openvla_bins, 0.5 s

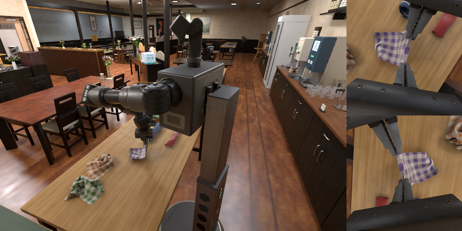R -182 144 1235, -2 99 16, -100 -2 2, 3. L -183 182 1156, 1 72 69, 100 1 -2, 4. Base. Camera 841, 0 -89 -45

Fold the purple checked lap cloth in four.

162 161 143 128 128 128 7 161 161 144 128 128 128 12 128 128 128
